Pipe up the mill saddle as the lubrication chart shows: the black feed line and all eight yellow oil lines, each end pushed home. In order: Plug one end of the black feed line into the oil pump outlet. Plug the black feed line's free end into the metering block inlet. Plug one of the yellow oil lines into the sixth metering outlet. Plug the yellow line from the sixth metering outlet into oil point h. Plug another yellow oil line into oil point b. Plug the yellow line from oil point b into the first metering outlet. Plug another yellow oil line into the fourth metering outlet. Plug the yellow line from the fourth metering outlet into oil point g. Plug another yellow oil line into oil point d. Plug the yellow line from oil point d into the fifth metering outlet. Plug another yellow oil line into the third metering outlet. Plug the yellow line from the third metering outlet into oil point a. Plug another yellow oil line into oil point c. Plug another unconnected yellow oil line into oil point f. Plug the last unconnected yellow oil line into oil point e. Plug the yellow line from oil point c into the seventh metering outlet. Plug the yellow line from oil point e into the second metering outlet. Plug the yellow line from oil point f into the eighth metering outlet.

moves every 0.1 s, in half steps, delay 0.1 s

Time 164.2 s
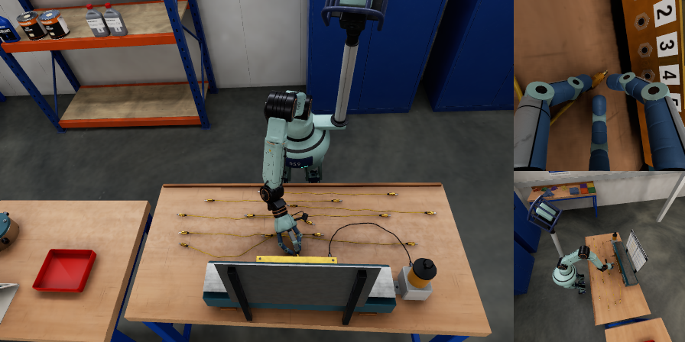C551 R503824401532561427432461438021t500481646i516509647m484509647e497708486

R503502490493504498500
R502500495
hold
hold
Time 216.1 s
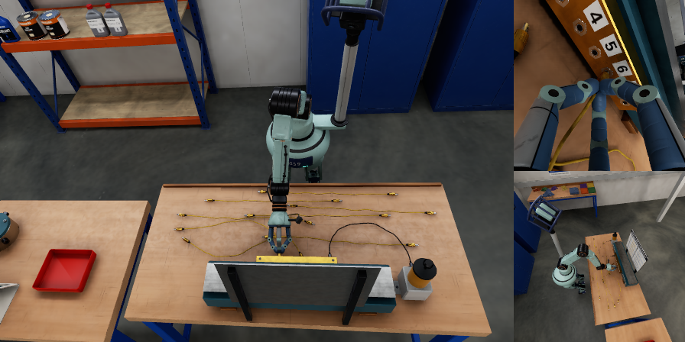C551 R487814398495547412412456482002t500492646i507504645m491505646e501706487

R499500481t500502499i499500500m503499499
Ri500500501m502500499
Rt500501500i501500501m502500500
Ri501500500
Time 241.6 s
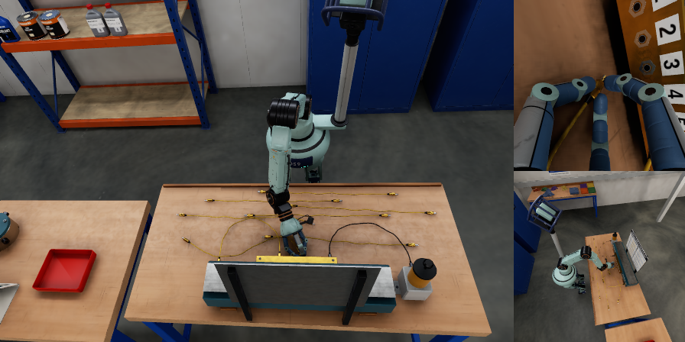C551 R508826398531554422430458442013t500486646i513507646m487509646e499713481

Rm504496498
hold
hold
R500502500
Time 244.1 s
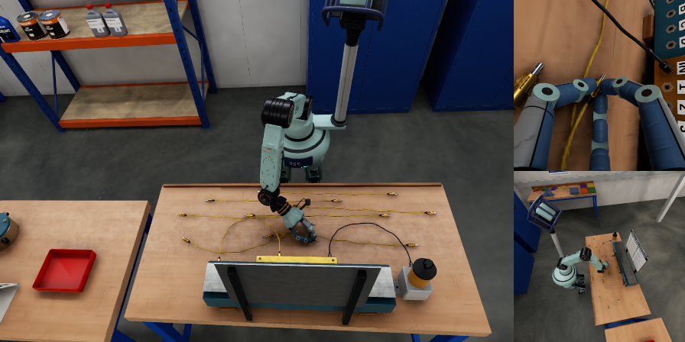C551 R521826417567555449469458415008t500488645i508505644m488508646e494713483

R499506498500500500500
Ri500499500m504496498
Rt500501500i499499500m505495498
R499504498
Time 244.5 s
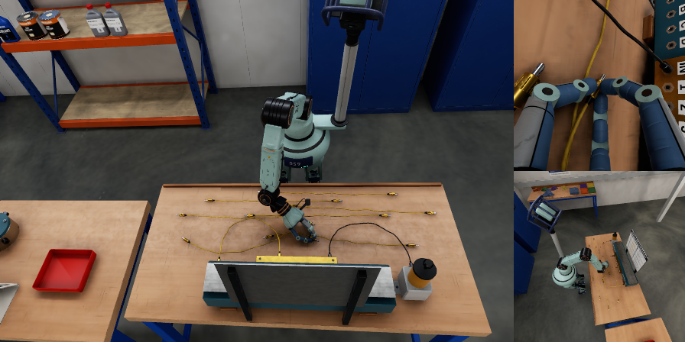C551 R521826418567554449469458415008t500488645i508505644m488509646e494713483

R499498498m505495497
R501494497t500502500m505495497
R503490501
R505490507i501500500m501497499
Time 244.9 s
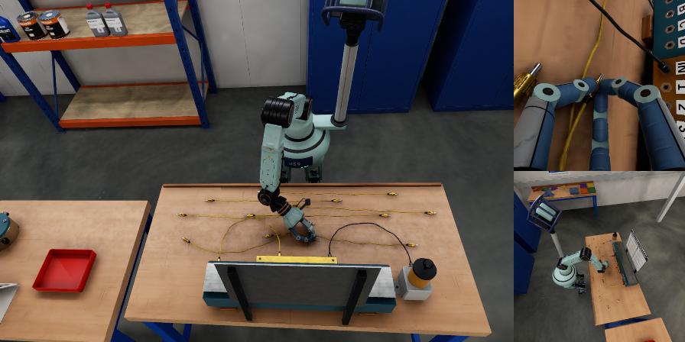C551 R521825417567555449469458415004t500489646i507504644m492507645e494713483

R507494514498506501500m501498500
R508498521498510501500t500497501i504503502m496502502
R506504517500508500500
R503508508i503502502m495502502
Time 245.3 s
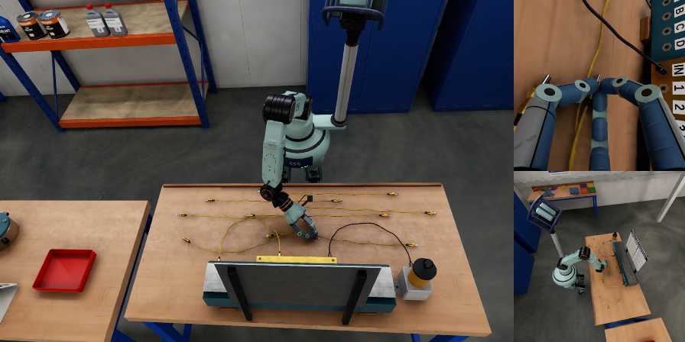C551 R523824421564554446465458416005t500489646i509505645m492506645e495710485

R501512502t500499501m495501502
R500512500m493499503
R500512500m492499503
R498512501m491499504
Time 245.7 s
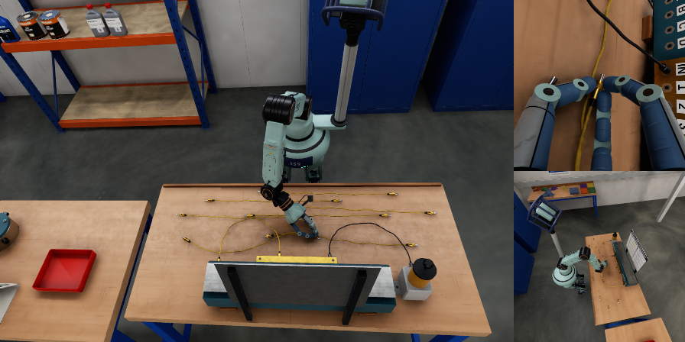C551 R523825421564554445464457417009t500487647i511507647m495510644e495710484

Rm489499504
Rm487498505
R500510500t500498500m486497505
Rm485496505
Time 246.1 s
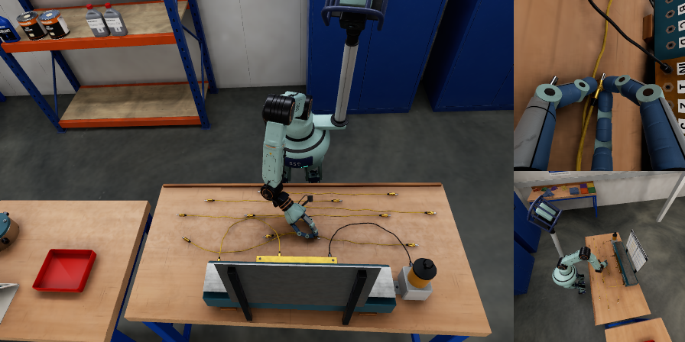C551 R522826421564554445464458417009t500488646i511507647m496511645e495711484

Rt500497501m484495505
Rt500497501m483495505
Rt500497501m482494505
Rm482492504
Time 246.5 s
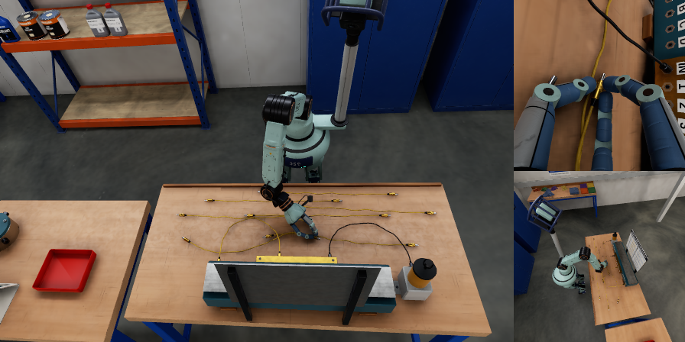C551 R522826421564554445464458417012t500488646i511507647m488510648e495711484

Rm491493501
Rt500497501m492492500
Rm493492500
R500508500t500497501m493491500
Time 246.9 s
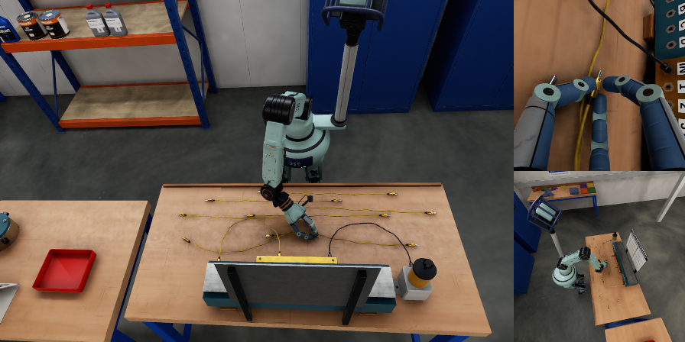C551 R522826421564555446465458416013t500487646i511507647m485509648e495711484

R501504502m494491499
R501500502500496500500m495491499
R501498502500490500500m496492499
R500498494499484498500
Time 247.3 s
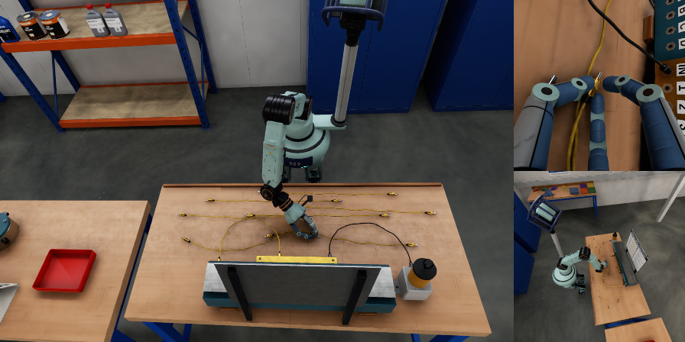C551 R522825421565555447466458416014t500484647i511507647m484505647e495710485

R500498483499476498500t500501500m498495499
R499500475500470500500m500498500
R500502470500466500500t500502499
R500504470500464500500t500503499m502500500
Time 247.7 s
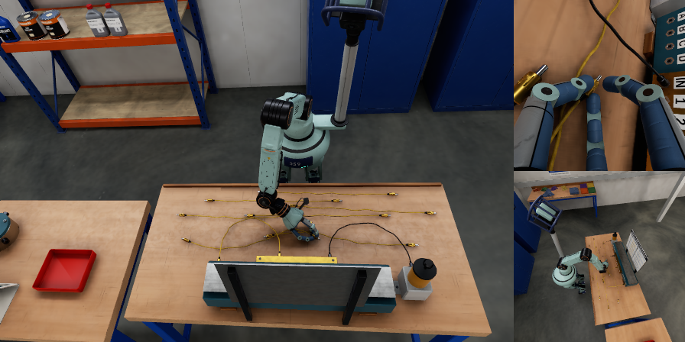C551 R523825418574554460483458411015t500484648i511507647m483501647e493714483

R500504470500462500500t500503499m502501500
R500504470500464500500t500503499m503501500
R498502471500468500500t500503499m502499499
R499504479500478500500m503500499
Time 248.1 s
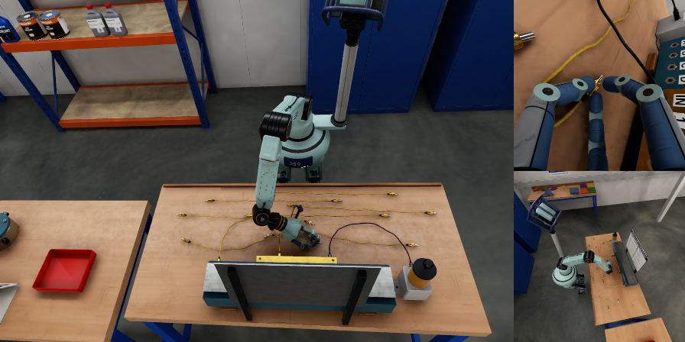C551 R523825412582554482508458410013t500486647i511507647m485504647e492723477

R498506490500490500500
R501508497t500502499m504500499
R502510499m504501499
hold
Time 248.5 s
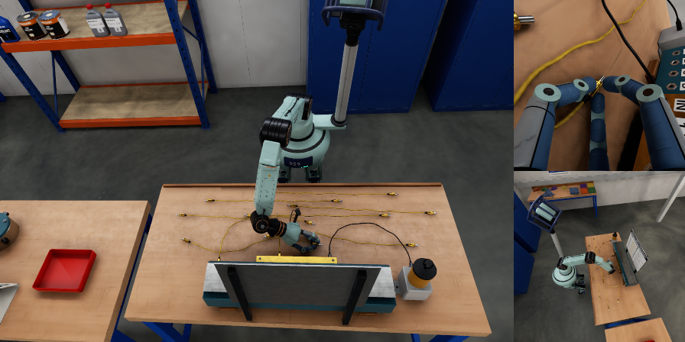C551 R523826410583555488515458410011t500488646i511507647m487506647e491728474

Rm503499499
R501504497
Rm502496498
hold
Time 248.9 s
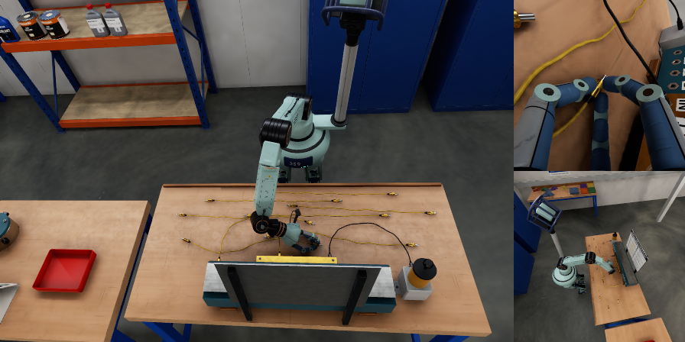C551 R523826410583554488515458410011t500488646i511507647m489509647e491729474

Rt500500501m502495498
Rt500500501
R502500499
R502496499m501494499
